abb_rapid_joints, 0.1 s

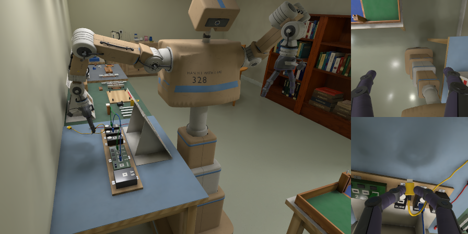R joints -19 111 -109 105 36 19 -101, -91 -576 115, -3 19 -98, -99 -15 0, 13, tips 0 -15 146, 0 15 146. L joints 138 11 -111 86 -84 47 -111, 380 152 417, 0 0 -100, 0 -100 0, 126, tips 0 75 146, 0 -74 147. Torso joints 595. Base. Camera 1051 -572 705, -84 34 -43, 36 93 4
T_ROB_R: MoveAbsJ [-18.9,111.2,-109.4,104.7,35.6,19.4,-101.4], vmax, fine, tool0;
T_ROB_R: g_MoveTo 13.5;
T_ROB_R: Set_thumb [0.0,-14.8,146.1];
T_ROB_R: Set_index [0.0,15.3,146.4];
T_ROB_L: MoveAbsJ [137.5,10.6,-111.5,86.0,-83.8,46.7,-111.0], vmax, fine, tool0;
T_ROB_L: g_MoveTo 126.1;
T_ROB_L: Set_thumb [0.0,74.6,146.0];
T_ROB_L: Set_index [0.0,-74.1,146.5];
Set_torso [595.0];
Set_base [0.0,0.0,0.0];

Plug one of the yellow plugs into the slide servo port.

T_ROB_R: MoveAbsJ [-21.9,111.0,-98.8,101.7,26.5,26.0,-105.3], vmax, fine, tool0;
T_ROB_R: g_MoveTo 0.0;
T_ROB_R: Set_thumb [0.0,-8.8,144.0];
T_ROB_R: Set_index [0.0,7.1,143.4];
